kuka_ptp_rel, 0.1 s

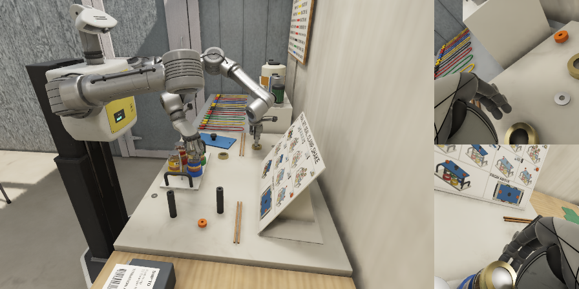R joints 101 28 -96 122 -105 99 -24, 427 -52 113, 0 0 -100, 74 -68 0, 43, tips 13 18 134, 26 78 135, 6 77 134, -11 46 60. L joints 94 34 -114 62 -90 85 -45, 696 231 43, 0 0 -100, 0 -100 0, 69, tips 12 -8 134, 26 -93 135, 7 -94 135, -11 -43 71. Torso joints 702. Base. Camera 650 -869 583, -13 88 -46, 99 13 -2

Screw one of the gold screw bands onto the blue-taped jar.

R: PTP_REL {A1 0.63, A2 -0.96, A3 -1.63, A4 -4.07, A5 6.39, A6 -0.67, A7 6.51}
R: GRIP(27.9)
L: GRIP(69.3)
